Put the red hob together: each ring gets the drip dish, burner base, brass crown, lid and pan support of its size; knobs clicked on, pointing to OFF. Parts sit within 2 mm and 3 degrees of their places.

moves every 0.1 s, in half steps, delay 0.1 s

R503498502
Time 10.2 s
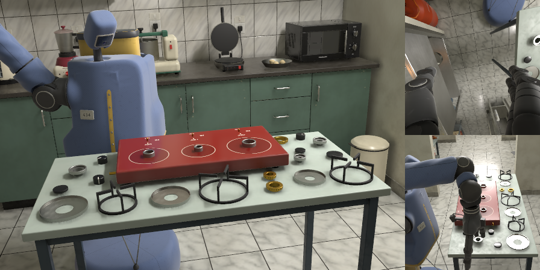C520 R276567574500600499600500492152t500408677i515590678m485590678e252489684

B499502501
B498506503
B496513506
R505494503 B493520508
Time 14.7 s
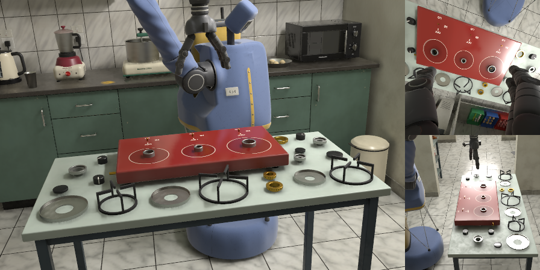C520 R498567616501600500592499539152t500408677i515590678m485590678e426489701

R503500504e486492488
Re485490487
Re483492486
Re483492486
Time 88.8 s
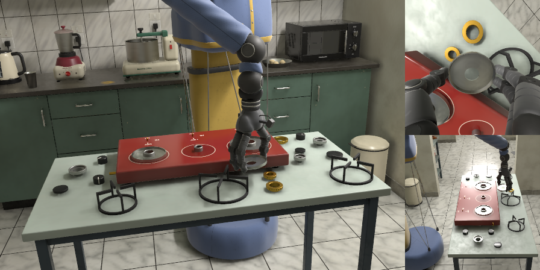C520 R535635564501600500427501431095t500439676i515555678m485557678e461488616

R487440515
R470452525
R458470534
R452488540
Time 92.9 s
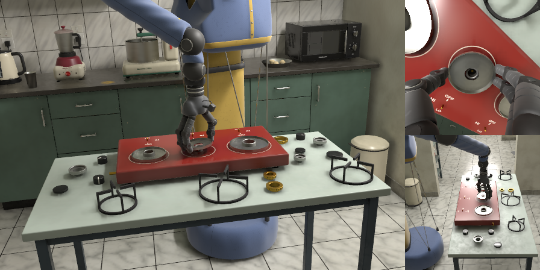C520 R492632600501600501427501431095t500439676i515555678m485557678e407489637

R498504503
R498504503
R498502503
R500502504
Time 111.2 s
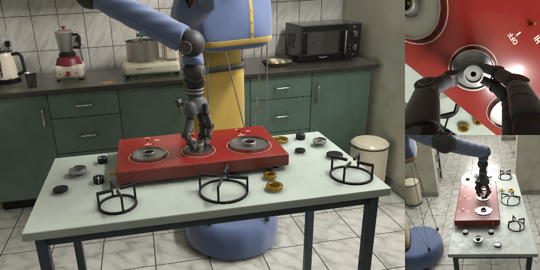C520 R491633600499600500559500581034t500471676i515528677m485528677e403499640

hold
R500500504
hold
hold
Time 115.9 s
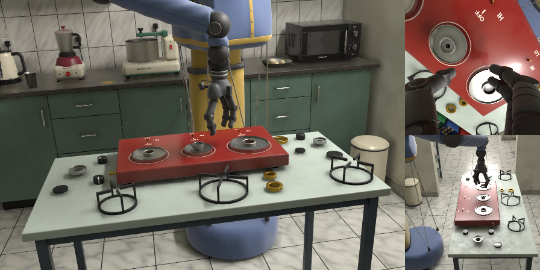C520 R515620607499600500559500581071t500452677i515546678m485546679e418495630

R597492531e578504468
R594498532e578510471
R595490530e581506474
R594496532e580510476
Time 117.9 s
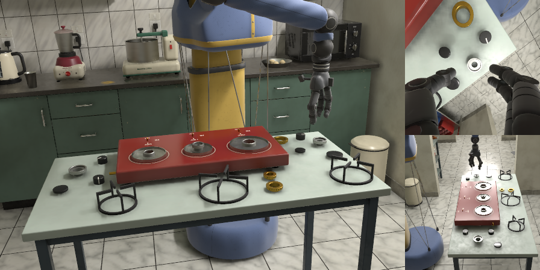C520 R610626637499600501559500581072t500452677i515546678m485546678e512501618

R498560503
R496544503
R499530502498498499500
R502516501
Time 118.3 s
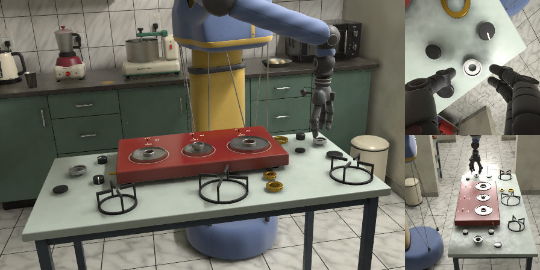C520 R612639638500600501559500581072t500452677i515546678m485546679e515510619

R501506503
hold
hold
R501504503
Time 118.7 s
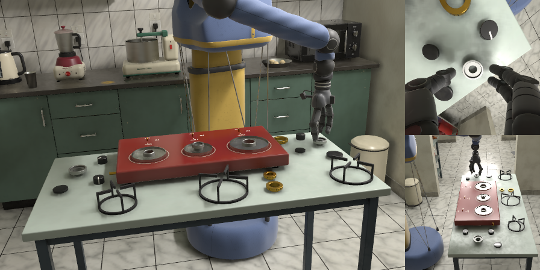C520 R612642637500600500558500582072t500452677i515546678m485546679e515511620

R501510503
R499516502
R499516502
R499518502
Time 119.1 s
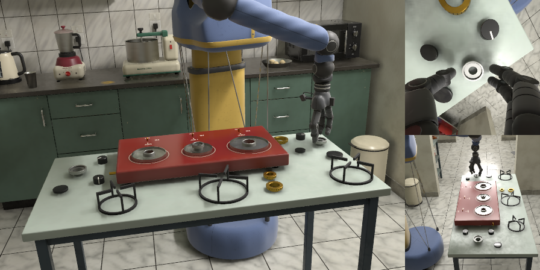C520 R611644637500600500558500582072t500452677i515546678m485546678e515513620

R500518500
R502516501e505508503
R501512503
hold
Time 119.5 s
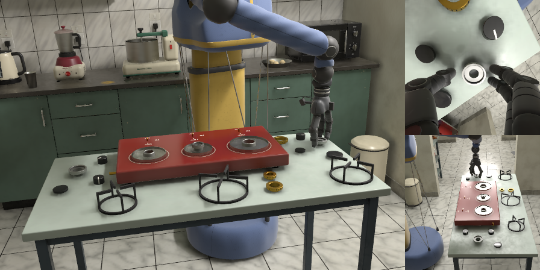C520 R611648637500600500558500581072t500452677i515546678m485546678e516515620

R500502504
R501498503
hold
Rt500504500i500496500m500496500
Rt500512500i500488500m500488500
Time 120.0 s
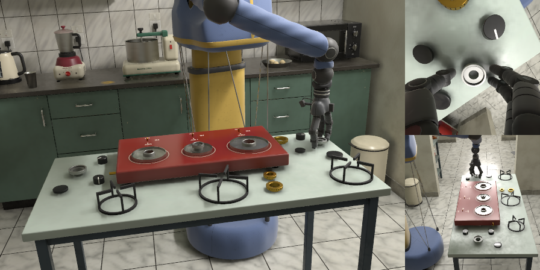C520 R611649637500600500558500581072t500452677i515546678m485546678e516516621

Rt500512500i500488500m500488500
Rt500513500i500488500m500487500
Rt500502499i500499499m500498499
Rt500505498i500497499m500496499
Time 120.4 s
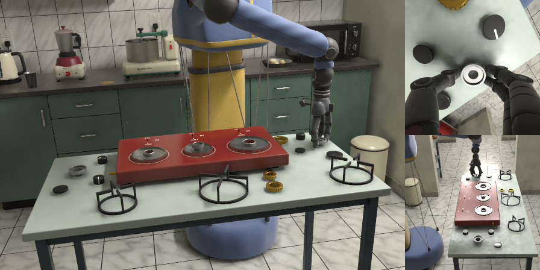C520 R611649637500600500558500581048t500464677i515534678m485535679e516516621

Rt500508497i500495498m500494498
Rt500511497i500492498m500492498
Ri500493499m500492498
Rt500509498
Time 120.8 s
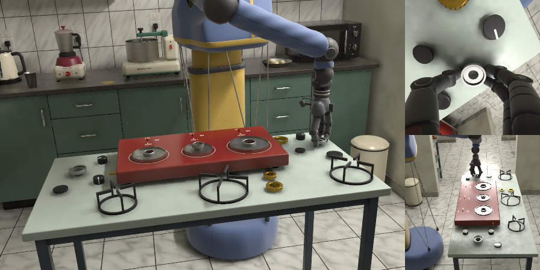C520 R611650637500600500558500581045t500466676i515533677m485534678e516516621

hold
hold
R503494504
R503488504
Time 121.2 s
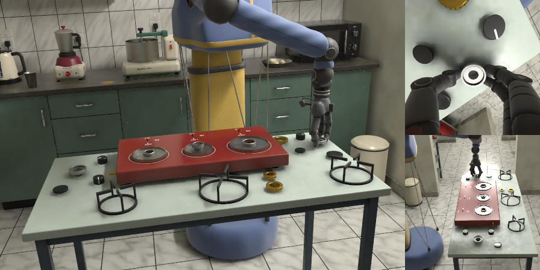C520 R611650637500600500558500581045t500466676i515533678m485534678e516516621

R502476501
R502468501
R503456502
R503446502
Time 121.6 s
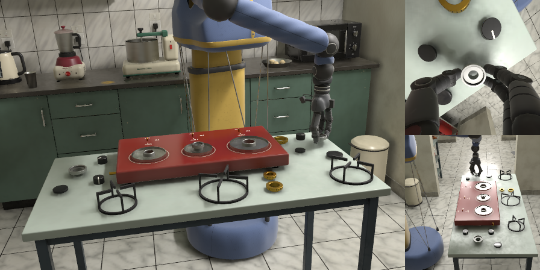C520 R611645637500600500558500582045t500466676i515533678m485534678e515513620

R502434501
R499426502e495454493
R491414500e484446491
R480412498e474446490
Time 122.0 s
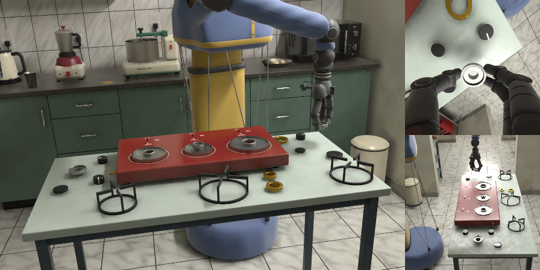C520 R611631637500600500558500582045t500466676i515533678m485534678e514505619

R455432491e448458487
R427462482e428476485
R415482475e414488486
R411496475e410496489
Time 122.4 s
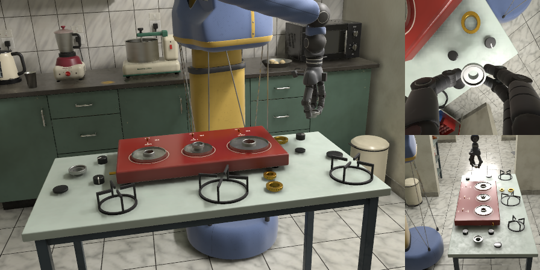C520 R600619634501600499558500582045t500466676i515533678m485534678e503496616

R410498477e413496492
R411500480e411500496
R414496477e411494498
R412504478e412502501
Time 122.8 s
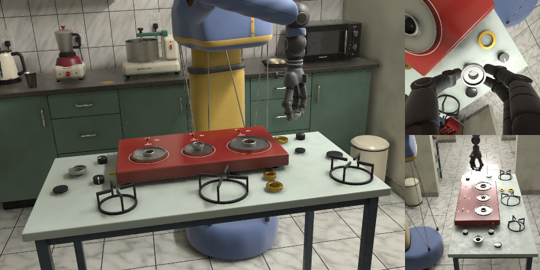C520 R581619629501600500558500581045t500466676i515533678m485534678e483494615

R413496474
R413494474
R412498478e414492509
R412500481e415492512
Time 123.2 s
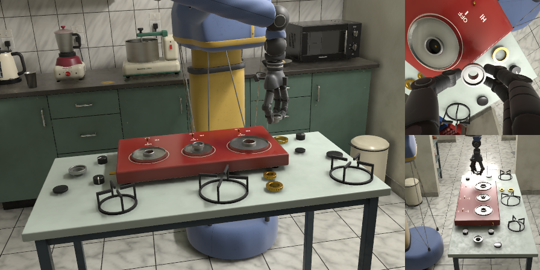C520 R564619624501600500558500582045t500466676i515533678m485534678e464494616

R414498477e413494516
R412494476e411496519
R410496477501502503500e412496522
R409498479e413500525
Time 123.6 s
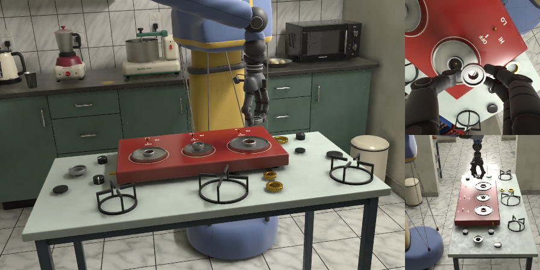C520 R542619619500600500558500581045t500466676i515533678m485534678e445492620

R411500480e414500527
R412496478e414494530
R412500478e417500534
R412498478e418500536
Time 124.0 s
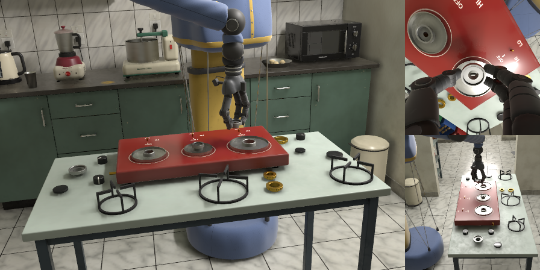C520 R525619615500600500559500581045t500466676i515533678m485534678e427491626

R412498476e421500538
R411498475e420498540
R411500475e425502540
R412494473e431496541
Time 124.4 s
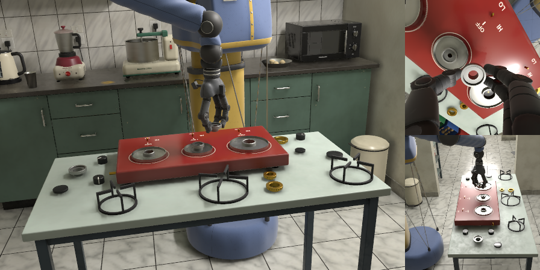C520 R506620610500600500559500581044t500466676i515533678m485534678e411491635

R412500478e433502542
R412498476e433502545
R412496476e442500543
R412498478e441502545
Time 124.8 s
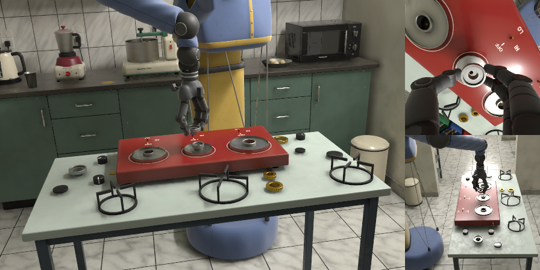C520 R484620604500600500559500581044t500466676i515533678m485534678e397490644

R412494478e445500545
R413498479e451504542
R414496477e457504540
R413498474e461502538
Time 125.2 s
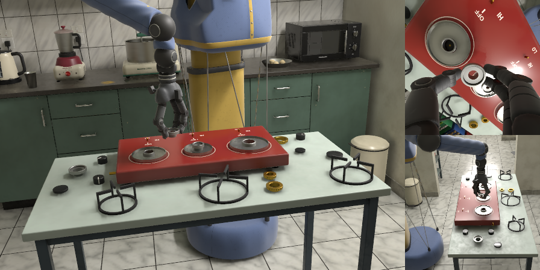C520 R465620599500600501559500581044t500466676i515533678m485534678e386490654

R420502478e465506533
R433504481e474506527
R451518486e486508513
R470530492e496510503
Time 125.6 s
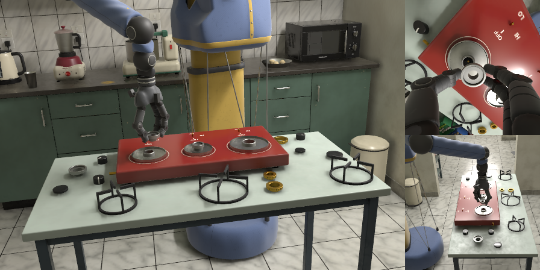C520 R449621594500600500559500581044t500466676i515533678m485534678e378491661

R488532498
R496526503
R501516503
R501510503
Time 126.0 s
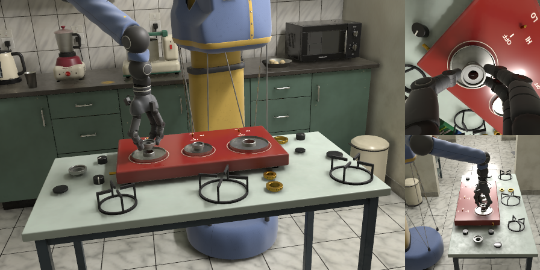C520 R446628593499600501559500581044t500466676i515533678m485534678e378493661

hold
hold
Rt500508499i500493498m500492498
hold
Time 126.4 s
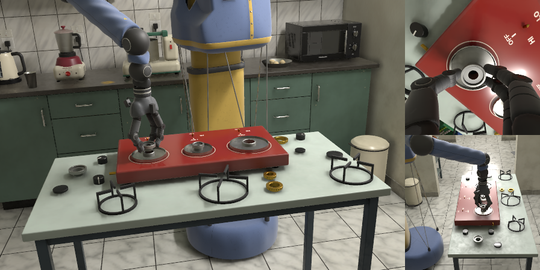C520 R446629593499600500559500581044t500466676i515533678m485534678e379493661

hold
R501498503
R501500503
R501502503
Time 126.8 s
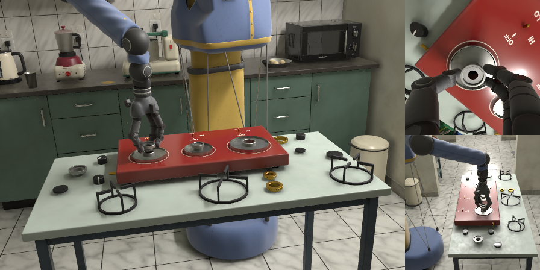C520 R446630593499600500559500581044t500466677i515532677m485533677e379493661

R501502503
R501502503
R501502503
R501502503
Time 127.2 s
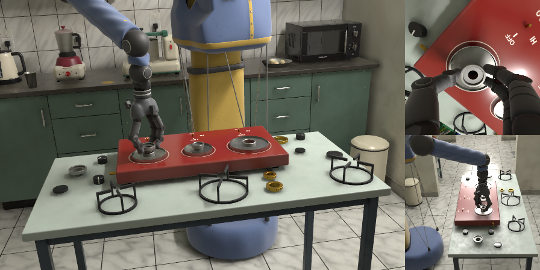C520 R446631593499600500559500581044t500466677i515532677m485533677e379493661

R501502503
R501502503
R501504503
R500506504
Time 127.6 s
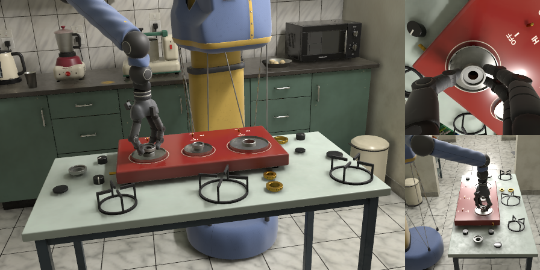C520 R446632593499600500559500581043t500466677i515531677m485533677e379494660

R500506504
R501496503
Rt500510498i500496500m500491499
R500494504
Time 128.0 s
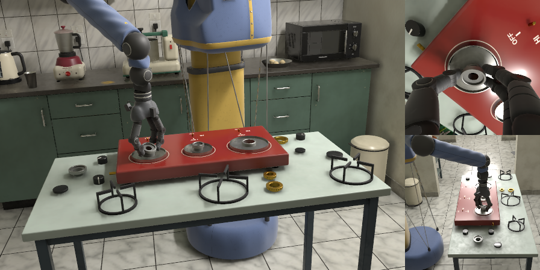C520 R446633593499600500559500581041t500467677i515528676m485534678e379494660

Ri500498500m500489498
hold
hold
hold
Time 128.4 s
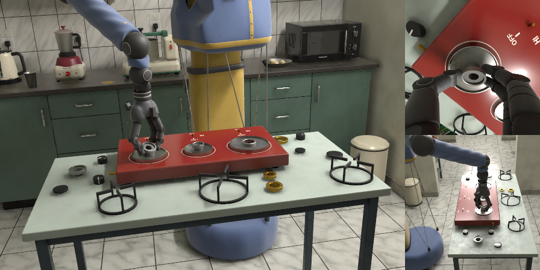C520 R446633593499600500559500581040t500468677i515528677m485534678e379494660

R500494504497500496500
R500492504494500494500
R499490506491500491500
R500490504491500488500
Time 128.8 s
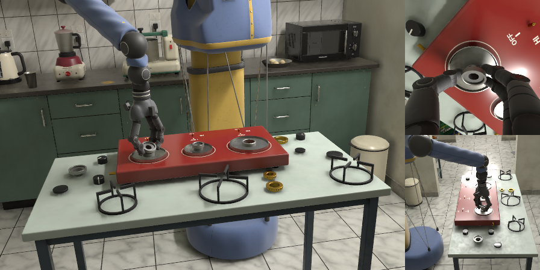C520 R446632593502600498559501581040t500468677i515528677m485534678e377494663

R500492504487500486500
R499494502485500482500
R498494503483500481500
R497496505483500481500
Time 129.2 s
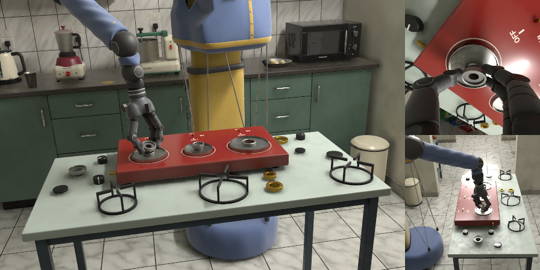C520 R446631593512599488559502581040t500468677i515528677m485534678e370495672

R500496504486500483500
R500498504487500486500
R501498503490500490500
R499496502493500492500
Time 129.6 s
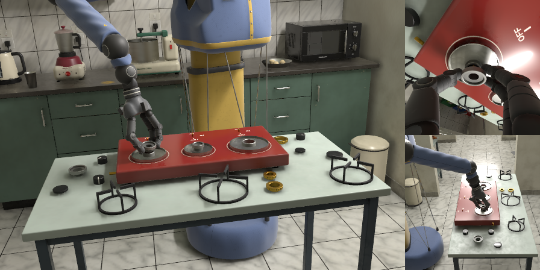C520 R446631594522595479559504581040t500468677i515528677m485534678e363497682

hold
hold
Ri500499500m500487497
hold
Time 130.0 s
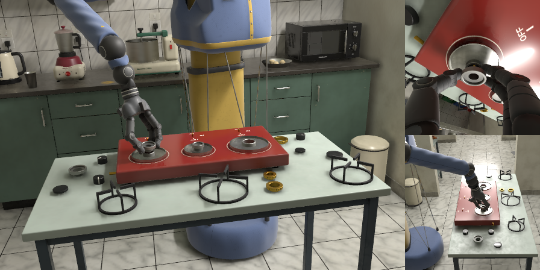C520 R446631593525594477559504581040t500468677i515528677m485534678e361497685

hold
R501498503
R501500503
R502500501
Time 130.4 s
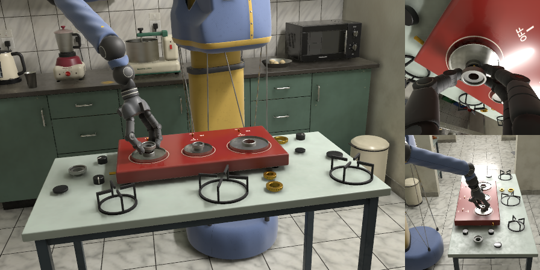C520 R446631593525594477559504581040t500468677i515528677m485534678e361497685

R502500501
hold
hold
hold
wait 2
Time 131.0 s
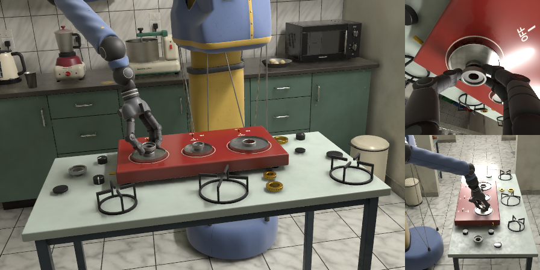C520 R446632593525594477559504581040t500468677i515528677m485534678e361497685

R501498503
R501500503
R501502503
R501502503
R502502501
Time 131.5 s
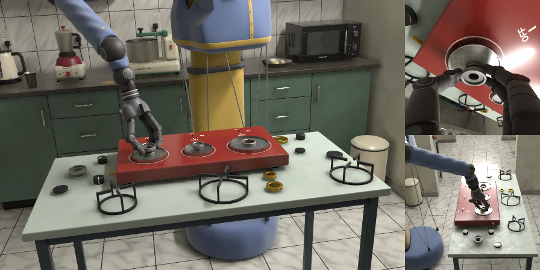C520 R446633593525594477559504581040t500468677i515528677m485534678e362497684

R502502501
R502502501
R499502502
R501496503
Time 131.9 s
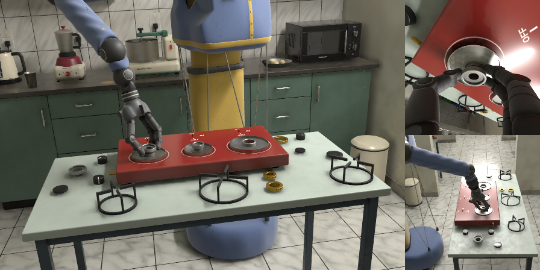C520 R446633593525594478559504581041t500468677i515529677m485534678e362497684

hold
hold
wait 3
Rt500507498i500498500m500491498
Rt500502500i500499500m500497500
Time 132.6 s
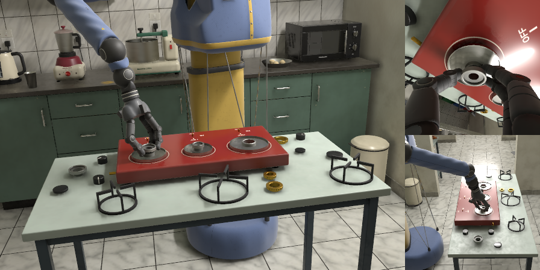C520 R446633593525594477559504581041t500468677i515529677m485534678e362497684

Rt500499500i500501500m500501500
Rt500498500i500503500m500502500
Rt500497500i500504500m500503500
Rt500495500i500506500m500504500
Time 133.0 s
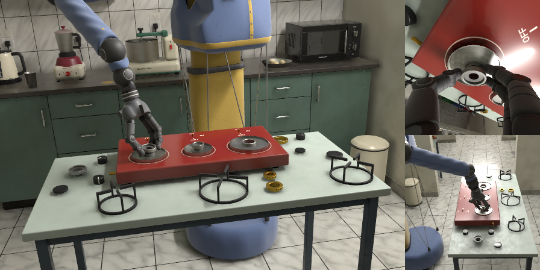C520 R446633593525594477559504581045t500466677i515530677m485537678e362497684

Rt500486500i500516501m500512500
Rt500486500i500520501
Rt500491500i500520501m500507500
Ri500516500
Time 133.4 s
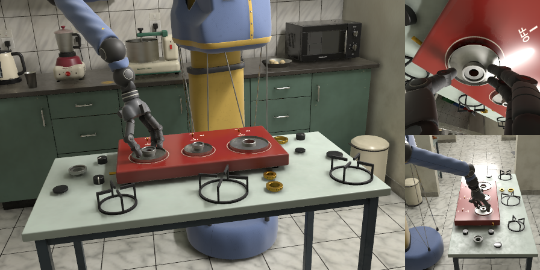C520 R446633593525594477559504581071t500452677i515545678m485547679e362497684

hold
hold
R503498504i500505500
R503494504
R503488504i500503501
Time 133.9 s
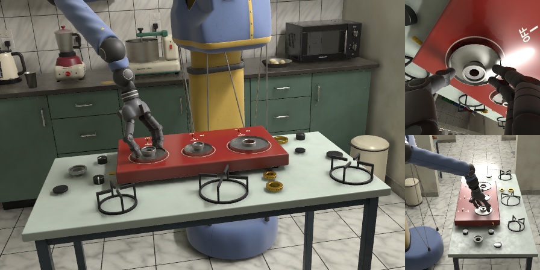C520 R446633593525594477559504581076t500451677i515552677m485548678e362497684

R503478504
R502466505i500502501
R500454504i500502501
R500452504i500502500
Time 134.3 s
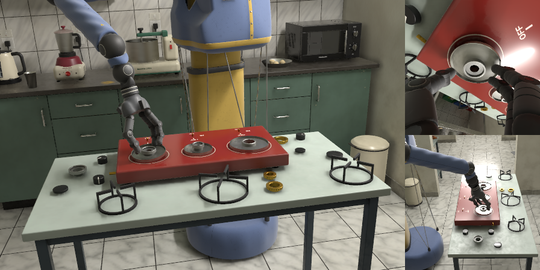C520 R446628593525594477559504581075t500451677i515549678m485548678e361497686

R502468505i500503500
hold
Ri500500499
Ri500497500
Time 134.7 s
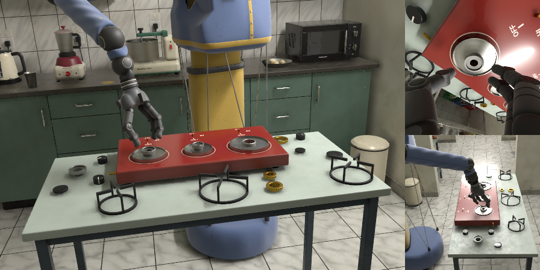C520 R446623593525594477559504581075t500451677i515551678m485548678e359496688

Ri500497500
Rt500499500i500499500m500501500
R495492502501500503500t500496500i500503500m500504500
R484484500503500504500
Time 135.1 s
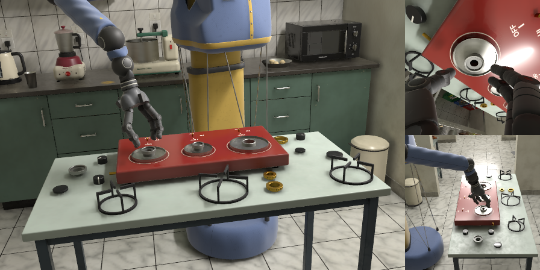C520 R445623593525594477559504581075t500451677i515548678m485548678e359496688

R470484499506500506500
R454492500509500509500
R437496497509500512500
R421494497511500513500
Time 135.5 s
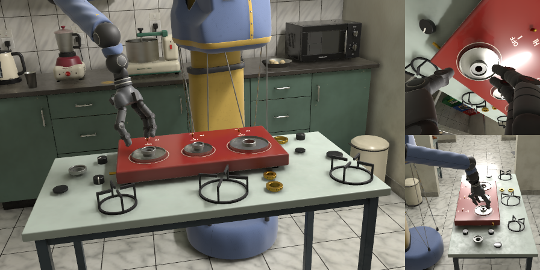C520 R437622593520596482559503581081t500448677i515551678m485551678e359496688

R413496499511500513500
R410498497511500513500
R410498497511500513500
R410498497510500515500
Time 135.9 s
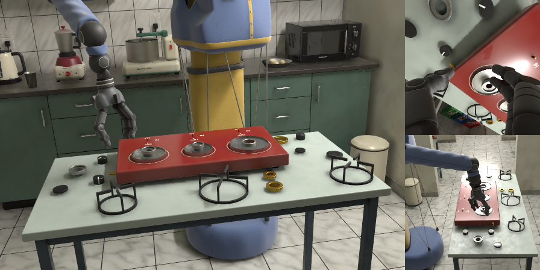C520 R418622592512599490558501581081t500448677i515551678m485551678e359496690

R408498497510500515500
R408496497510500515500
R410496497509500512500
R407496498506500510500
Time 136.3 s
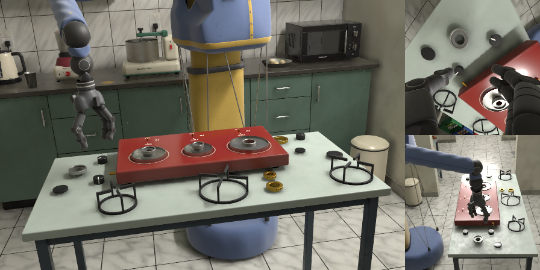C520 R399622592504600497558500581081t500448677i515551678m485551678e359496689

R416514499503500506500
R429540499
R454560500
R481568501e516504468
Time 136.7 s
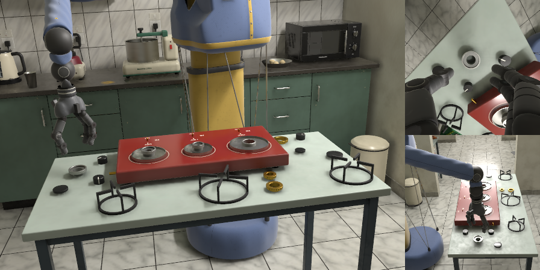C520 R382628592501600500558499581081t500447677i515551678m485551678e359496689

R499560502
R503546502
R503532504
R503516504
